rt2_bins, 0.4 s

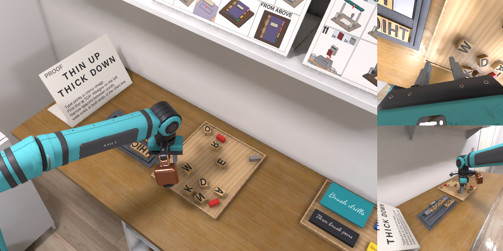R 639 -252 75, 0 1 -100, 52 -86 0, 44. Base. Camera 13 -717 1137, 57 34 -75, 52 -85 1

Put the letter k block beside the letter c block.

0 117 80 126 128 128 72 153 128 128 128
